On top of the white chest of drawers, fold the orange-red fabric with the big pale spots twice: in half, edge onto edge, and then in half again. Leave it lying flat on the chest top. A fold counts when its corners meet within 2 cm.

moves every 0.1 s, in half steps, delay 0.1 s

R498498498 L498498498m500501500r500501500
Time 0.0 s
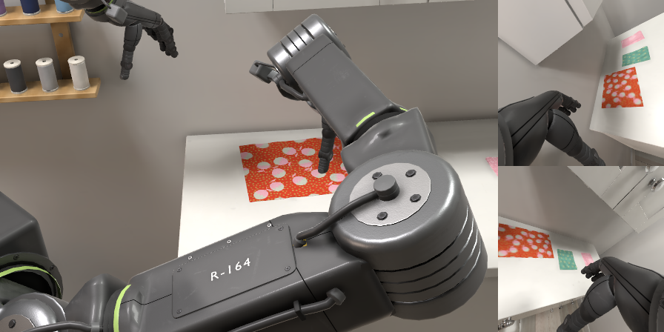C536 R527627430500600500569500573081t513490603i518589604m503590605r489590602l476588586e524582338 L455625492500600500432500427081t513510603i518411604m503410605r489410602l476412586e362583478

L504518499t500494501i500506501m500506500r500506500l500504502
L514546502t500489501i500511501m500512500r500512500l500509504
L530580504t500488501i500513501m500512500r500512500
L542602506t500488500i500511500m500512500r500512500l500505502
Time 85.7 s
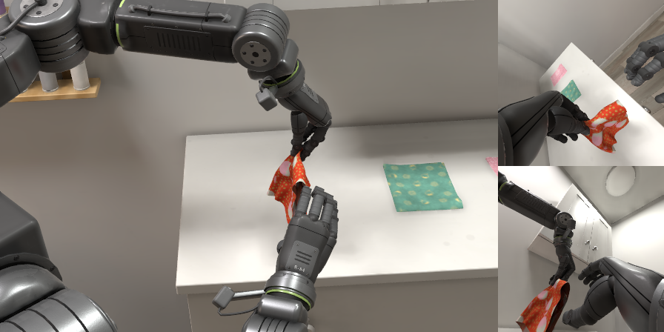C536 R511653428509526596537410521055t512505605i518573605m503573605r490573602l477574592e475684314 L513647458475597507404476487000t512464605i521456606m503455606r490462603l477461592e427596464

hold
hold
hold
hold
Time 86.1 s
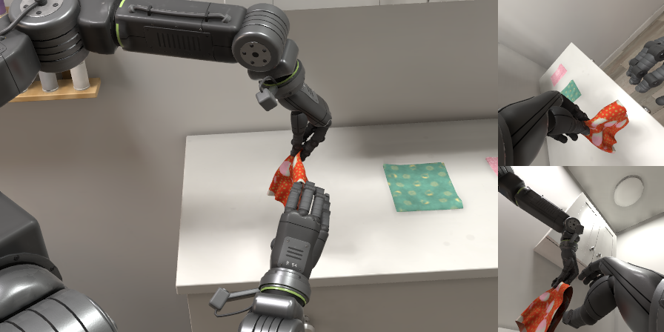C536 R509652429513526596529407521055t512505605i518573605m503573605r490573602l477574592e476684315 L513647458475597508404476487000t512464605i521456606m503455606r490462603l477461592e427596464

R508510503505500509500 L491486505502500486500e475490517
R517522507510500518500 L485474508504500470500e451480533
R527534512516498529500 L480464511506500456500e426476546
R530540519521498534500 L478464511505500452500
R533544523523498538500e494510538 L478462511505500452500
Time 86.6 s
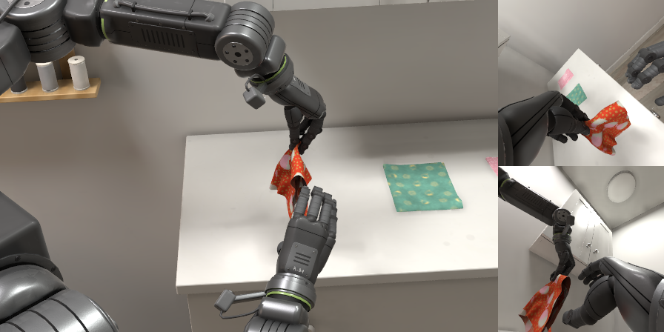C536 R512655430510522597537409517055t512505605i518573605m503573605r490573602l477574592e475684316 L512644459488599510401489487000t512464605i521456606m503455606r490462603l477461592e420593469

R532544529522500540500e494512544 L480466509505500456500
R531542533522500540500e493512549 L487474506502500470500
R527540536523500538500
R523534534519500533500
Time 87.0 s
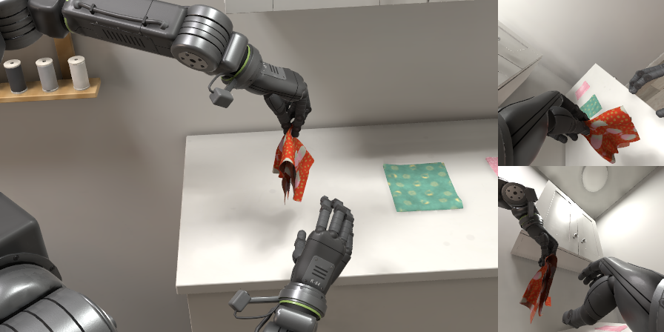C536 R518662435505510599557418505055t512505605i518573605m503573605r490573602l477574592e474686323 L510638461514598513402515487000t512464605i521456606m503455606r490462603l477461592e409592475

R518528529514500526500 L498500498
R510516518510500518500
hold
hold
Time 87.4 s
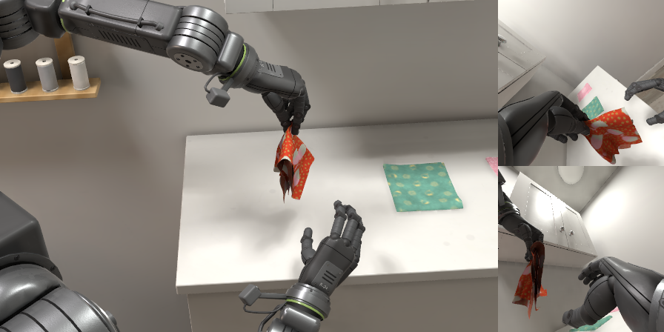C536 R521667440504500600570428497055t512505605i518573605m503573605r490573602l477574592e473687330 L510637461515598512402517487000t512464605i521456606m503455606r490462603l477461592e408592476

hold
hold
hold
hold
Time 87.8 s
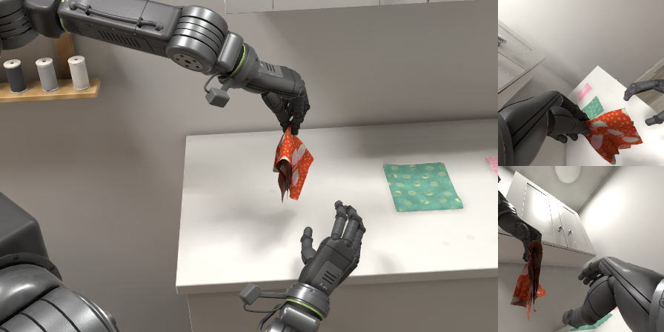C536 R521667440504500600571429497055t512505605i518573605m503573605r490573602l477574592e473688331 L509637461515598512402517487000t512464605i521456606m503455606r490462603l477461592e408592476

hold
L500498498
hold
hold
hold
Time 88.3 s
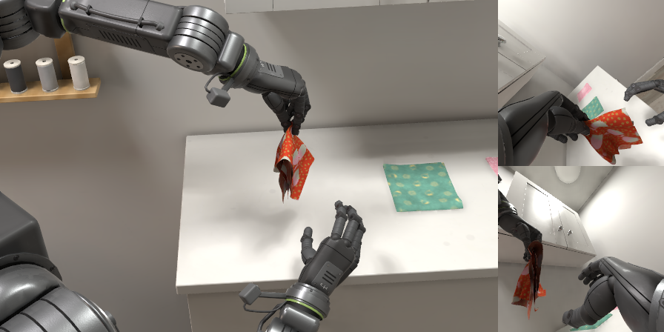C536 R521667440504500600571429497055t512505605i518573605m503573605r490573602l477574592e473688331 L510637461515598512402517487000t512464605i521456606m503455606r490462603l477461592e408592475

hold
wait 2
R487498520
R477498543
R472496567e495502560
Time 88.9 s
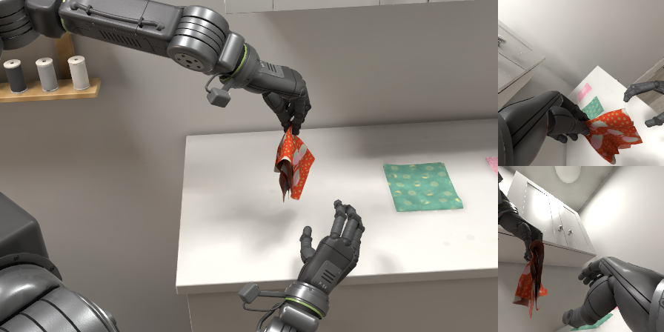C536 R521667442504500600571429497055t512505605i518573605m503573605r490573602l477574592e472688331 L510637461515598512402517487000t512464605i521456606m503455606r490462603l477461592e408592475

R477492573e500498567
R489486571
R499480559
R504476539
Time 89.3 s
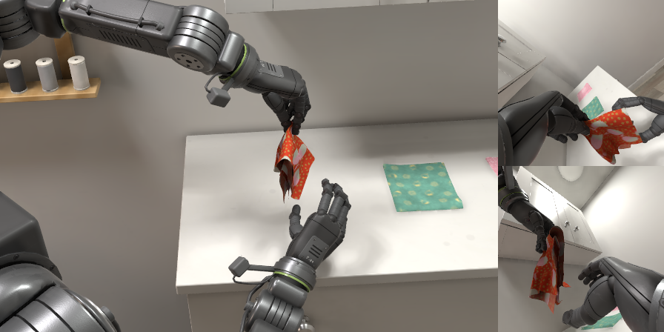C536 R518666454504499600571429497055t512505605i518573605m503573605r490573602l477574592e472688342 L510637461515598512402517487000t512464605i521456606m503455606r490462603l477461592e408592475

R503476521
R497482510
R491490505
R485492504
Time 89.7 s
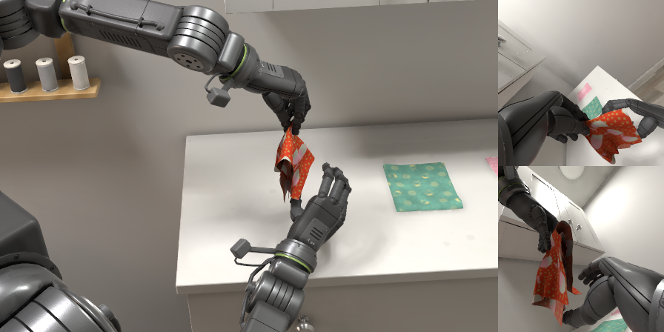C536 R518663459504500600571429497055t512505605i518573605m503573605r490573602l477574592e472687348 L510637461515598512402517487000t512464605i521456606m503455606r490462603l477461592e408592475

R485490504
R490484502
R494478501
R498474498
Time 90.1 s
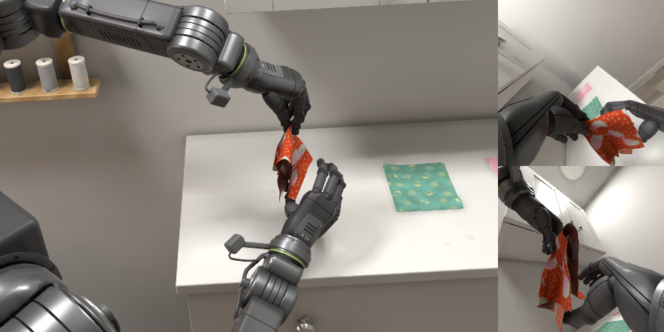C536 R516661459504500600571429497055t512505605i518573605m503573605r490573602l477574592e470687349 L510637461515598512402517487000t512464605i521456606m503455606r490462603l477461592e408592475

R501472494
R501480494
R501488496
hold
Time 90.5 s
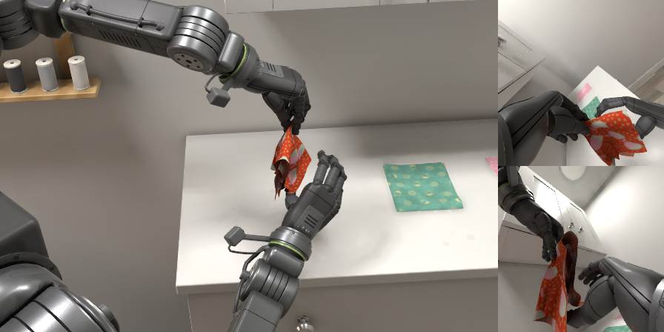C536 R516657459504500600571429497055t512505605i518573605m503573605r490573602l477574592e469687350 L510637461515598512402517487000t512464605i521456606m503455606r490462603l477461592e408592475

hold
hold
hold
R500510498
R505522497
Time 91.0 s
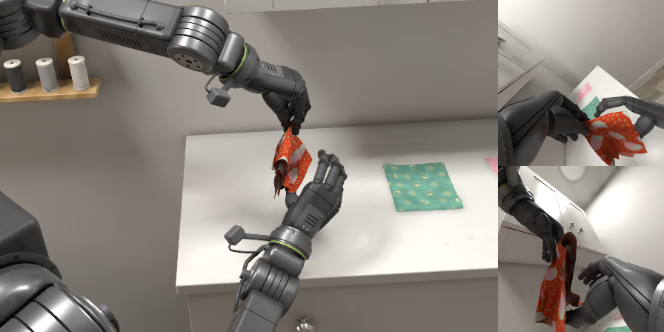C536 R516657459504500600571429497055t512505605i518573605m503573605r490573602l477574592e469687350 L510637461515598512402517487000t512464605i521456606m503455606r490462603l477461592e408592475

R509532493
R514534490
R514528488
R512522488
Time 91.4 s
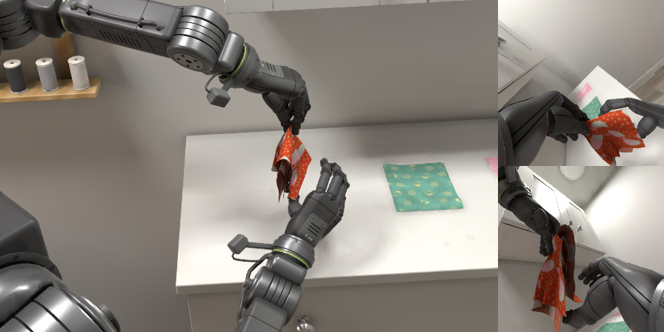C536 R518661458504500600571429497055t512505605i518573605m503573605r490573602l477574592e471687348 L510637461515598512402517487000t512464605i521456606m503455606r490462603l477461592e408592475

hold
hold
R500500498
hold
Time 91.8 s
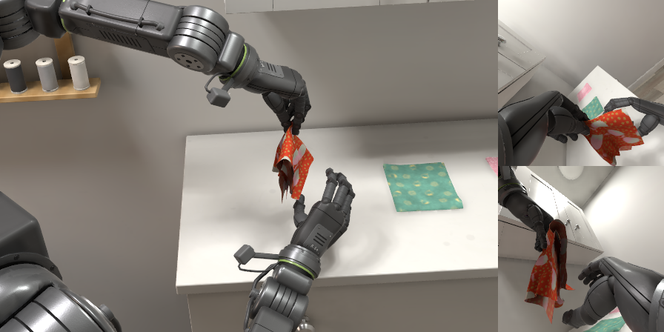C536 R520664457504500600571429497055t512505605i518573605m503573605r490573602l477574592e473687346 L510637461515598512402517487000t512464605i521456606m503455606r490462603l477461592e408592475

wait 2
R490496502
R478494509
R472494512
R470494514
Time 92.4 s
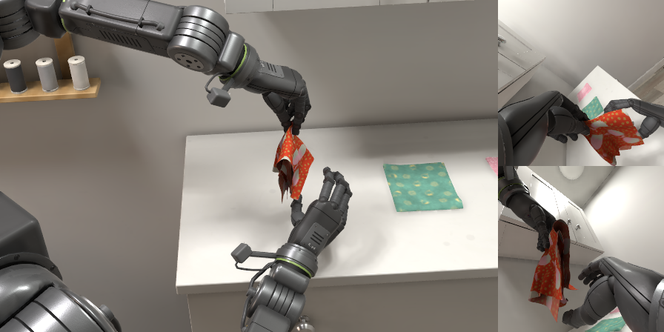C536 R518664458504500600571429497055t512505605i518573605m503573605r490573602l477574592e473687347 L510637461515598512402517487000t512464605i521456606m503455606r490462603l477461592e408592475

R474494512
R478492509
R487486506
R493480503
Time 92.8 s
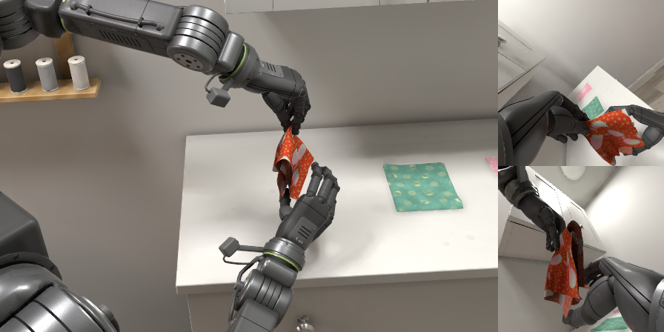C536 R514663460504500600571429497055t512505605i518573605m503573605r490573602l477574592e469687349 L510637461515598512402517487000t512464605i521456606m503455606r490462603l477461592e408592475

R500474502
R504472499
R507472497
R509476493
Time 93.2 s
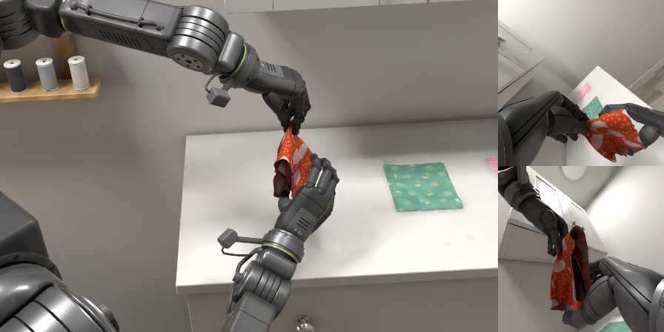C536 R514659461504500600571429497055t512505605i518573605m503573605r490573602l477574592e468687350 L510637461515598512402517487000t512464605i521456606m503455606r490462603l477461592e408592475

R507484495
R505490497
hold
hold
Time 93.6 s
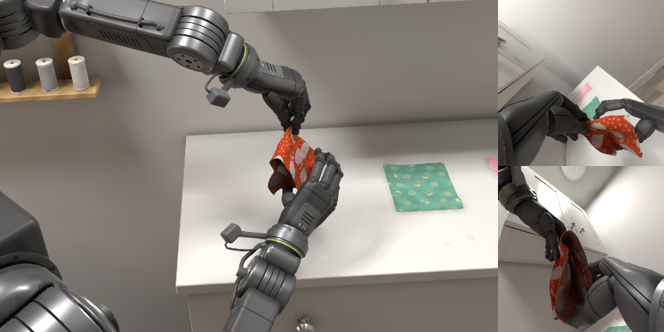C536 R515657460504500600571429497055t512505605i518573605m503573605r490573602l477574592e468687351 L510637461515598512402517487000t512464605i521456606m503455606r490462603l477461592e408592475

hold
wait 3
R500514498
R503528494
R508542487
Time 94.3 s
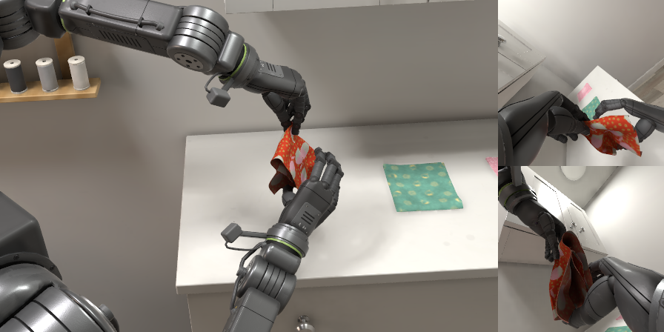C536 R515657460504500600571429497055t512505605i518573605m503573605r490573602l477574592e468687351 L510637461515598512402517487000t512464605i521456606m503455606r490462603l477461592e408592475

R518544476
R538530459
R559514444 L496500497502502498500
R576496437 L493504495510506499500
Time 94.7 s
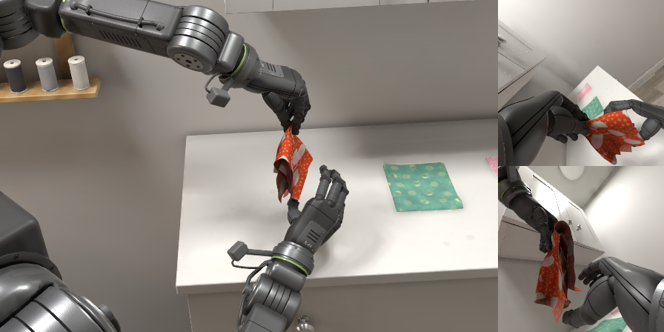C536 R518664457504500600571429497055t512505605i518573605m503573605r490573602l477574592e472687346 L510637461515598512402517487000t512464605i521456606m503455606r490462603l477461592e408592475

R580484435 L485508490518512499500
R580472437 L480512487528516500500
R580462439 L474516484533520499500
R577452443 L472518484536522499500
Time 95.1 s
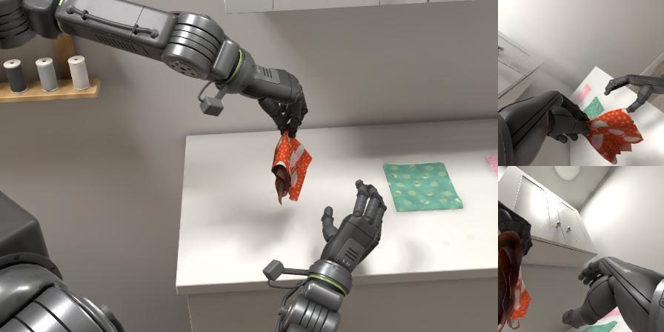C536 R533662445504500600571429497055t512505605i518573605m503573605r490573602l477574592e485683335 L508639460517596522402519496000t512464605i521456606m503455606r490462603l477461592e407592476

R570448450 L472520484536524499500
R547460467 L472522486536524499500
R523478483 L472520486536524499500
L470520485536522499500e491498503
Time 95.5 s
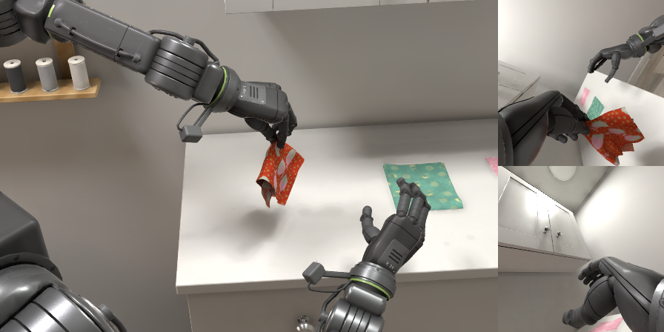C536 R544655437504500600571429497055t512505605i518573605m503573605r490573602l477574592e491680330 L504642458522590538402519511000t512464605i521456606m503455606r490462603l477461592e405592477

L470520485538522500500e491498503
L470522485538522500500e493500503
L472522484538524500500e493502503
L472522486536524499500
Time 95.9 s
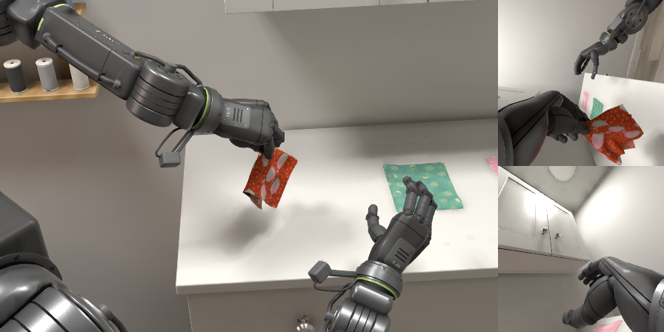C536 R545654437504500600571429497055t512505605i518573605m503573605r490573602l477574592e492680330 L499645456529579554405515528000t512464605i521456606m503455606r490462603l477461592e403592477

L470522485536524499500
L470520485536522499500
L470522485536522499500
L475518488533520499500
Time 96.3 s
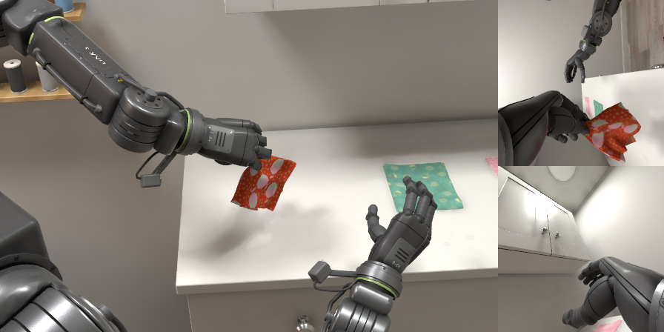C536 R545654437504500600571429497055t512505605i518573605m503573605r490573602l477574592e492680330 L495649455538566565410508544000t512464605i521456606m503455606r490462603l477461592e402593478

L479516491526516500500
L487510494516510498500
L492504497508504499500
hold
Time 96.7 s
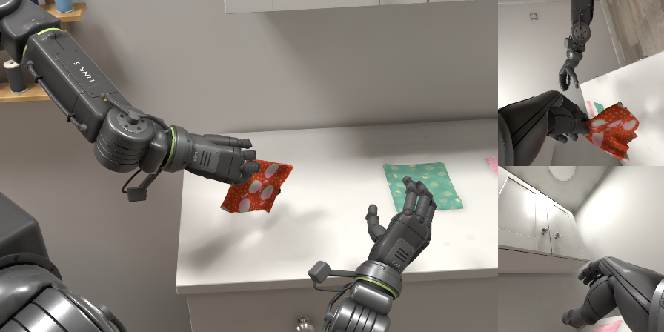C536 R545654437504500600571429497055t512505605i518573605m503573605r490573602l477574592e492680330 L492651453545554571416500554000t512464605i521456606m503455606r490462603l477461592e401595479

hold
hold
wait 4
R498496500502500502500
R498492500505496507500
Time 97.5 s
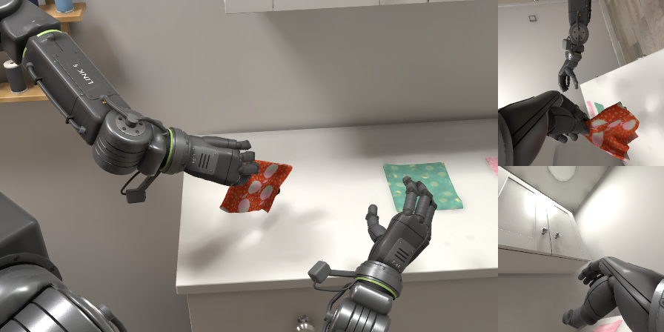C536 R545654437504500600571430497055t512505605i518573605m503573605r490573602l477574592e492680330 L492651453545553572416500554000t512464605i521456606m503455606r490462603l477461592e401595479

R500488500510492516500
R502482502515488524500
R504476503519484533500e511492508
R503470505526480542500e515490508
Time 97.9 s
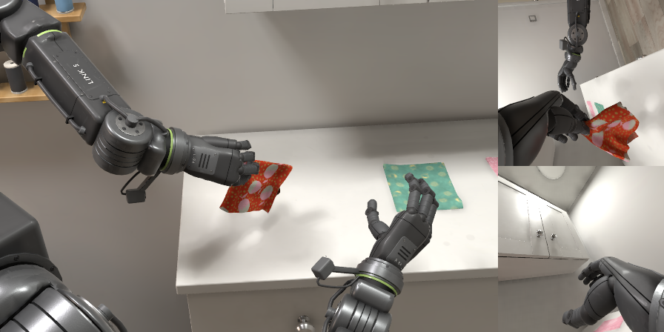C536 R545651437499492600579439496055t512505605i518573605m503573605r490573602l477574592e493679331 L492651453545553572416500554000t512464605i521456606m503455606r490462603l477461592e401595479

R505464505531476551500e519488509
R507462507535472562500e523488511
R509458507540468571500e524486514
R513458508543462579500e526484514
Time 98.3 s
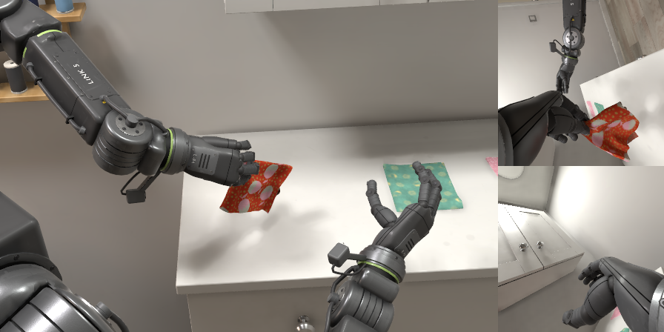C536 R546645438489470595595470501055t512505605i518573605m503573605r490573602l477574592e496677332 L492651453545553572416500554000t512464605i521456606m503455606r490462603l477461592e401595479

R515458508548460586500e526482516
R519460511549456592500e528480516
R520464513552454601500e530478517
R522468517553450607500e532476517
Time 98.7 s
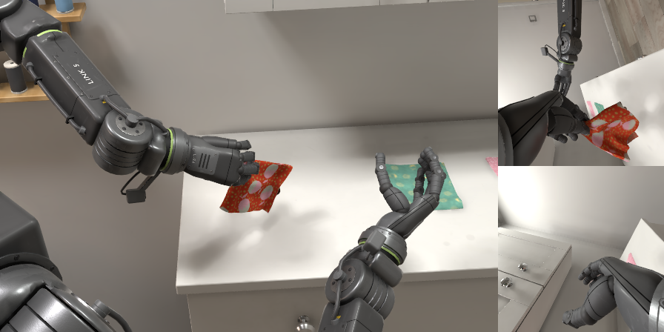C536 R549637440492438578595519525055t512505605i518573605m503573605r490573602l477574592e501674334 L492651453545553572416500554000t512464605i521456606m503455606r490462603l477461592e401595479

R521474521554448613500e532474517
R519482525553446619500
R514488528552444625500
R507496533549444631500
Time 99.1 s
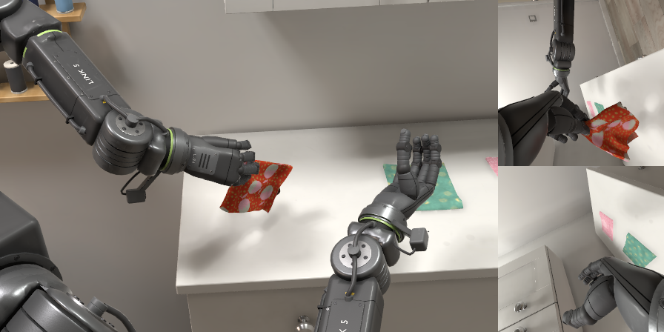C536 R554633443522420556552558563055t512505605i518573605m503573605r490573602l477574592e506670337 L492651453545553572416500554000t512464605i521456606m503455606r490462603l477461592e401595479

R498500538547444634500
R490508541542446638500
R481514544536448639500
R475522547526452635500e539452512
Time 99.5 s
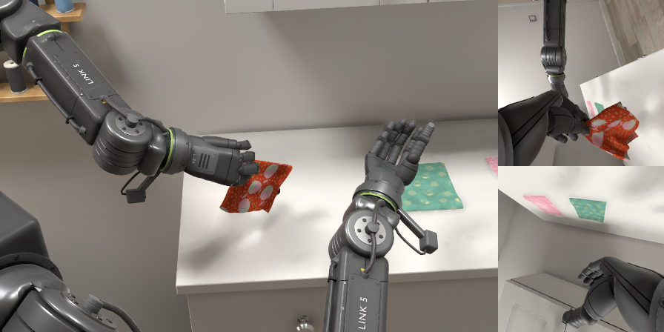C536 R555634449559436549489553584055t512505605i518573605m503573605r490573602l477574592e510665338 L492651453545553572416500554000t512464605i521456606m503455606r490462603l477461592e401595479

R471530546515458630500e541448512
R468540540504466624500e541442512
R467546531494472618500e544434506
R468546522489476616500e542430504
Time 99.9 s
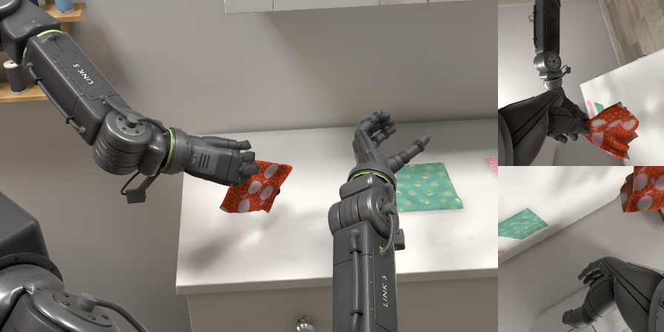C536 R551641457578485561441516579055t512505605i518573605m503573605r490573602l477574592e517658340 L492651453545553572416500554000t512464605i521456606m503455606r490462603l477461592e401595479

R470542510485482611500e538432502
R469536502484486609500e535432499
R471528492482492605500e531434497
R472520486483496599500e529434496
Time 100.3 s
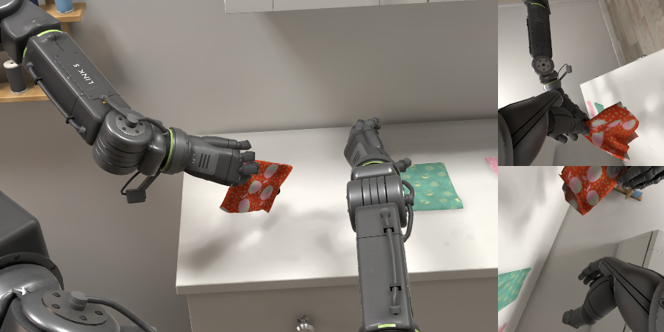C536 R546651459563538567435478573055t512505605i518573605m503573605r490573602l477574592e523647340 L492651453545553572416500554000t512464605i521456606m503455606r490462603l477461592e401595479

R474510482484500595500e523442493
R477502480485502589500e519448495
R479494479486504583500e515454494
R483488479489504575500e511460492
